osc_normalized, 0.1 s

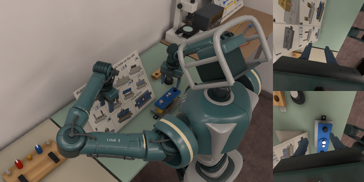R 365 -173 137, 0 1 -100, -93 -36 0, 72. L 397 219 232, 1 0 -100, -100 -8 -1, 44. Base. Camera -219 629 1066, 51 -49 -71, -68 -73 1

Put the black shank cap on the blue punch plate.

[0.099, -0.112, 0.001, 0.002, 0.001, 0.210, -0.32, 0.000, 0.000, 0.000, 0.000, 0.000, 0.000, 0.20, 0.000, 0.000, 0.000]
